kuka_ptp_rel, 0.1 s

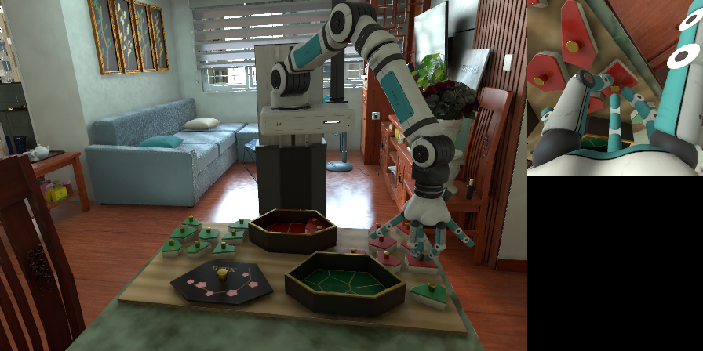R joints -29 59 83 0 38 42, 590 292 56, 0 0 -100, 97 -23 0, 22, tips 0 -19 147, 112 -36 130, 11 15 147, -11 15 146, -112 -36 130. Torso joints 719. Base. Camera 1360 -49 514, -95 -5 -31, -3 100 -5

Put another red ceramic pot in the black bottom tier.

PTP_REL {A1 -0.01, A2 0.14, A3 0.00, A4 0.00, A5 -0.14, A6 0.01}
GRIP(21.6)
